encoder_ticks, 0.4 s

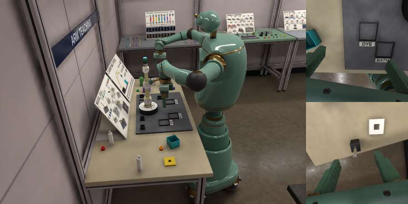R joints 101 70 -108 89 -115 91 -106, 464 -462 980, 1 1 -100, 99 12 1, 62. L joints 124 73 -119 135 126 -101 91, 331 302 1052, -1 0 -100, 0 -100 0, 110. Torso joints 369. Base. Camera 195 1487 1727, 15 -85 -50, -99 -15 -5
3194,2847,820,3065,740,3088,846,62,3456,2883,699,3584,3483,898,3079,110,369,0,0,2048

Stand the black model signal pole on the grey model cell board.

3154,2851,822,3057,747,3043,887,62,3456,2883,699,3584,3483,898,3079,110,369,0,0,2048
